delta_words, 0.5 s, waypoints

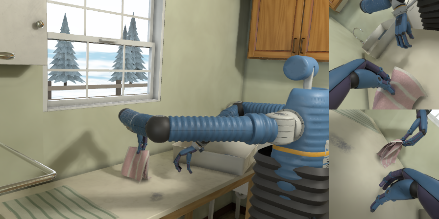R 153 632 1749, 0 100 0, -97 0 26, 50, tips 15 9 144, 23 74 142, 6 74 142, -11 75 138. L -113 533 1763, 1 100 0, -68 0 -74, 3, tips 16 -25 145, 23 -43 143, 6 -43 143, -11 -43 138. Camera 703, 1 16 99, 100 -5 0

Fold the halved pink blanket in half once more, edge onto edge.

R right 0 open 1t500500500i500500500m500500500r500500500 L left 3 up 30 near 2 tipnear 1 tipleft 1 close 3t500478498i496513493m500507496r500501500
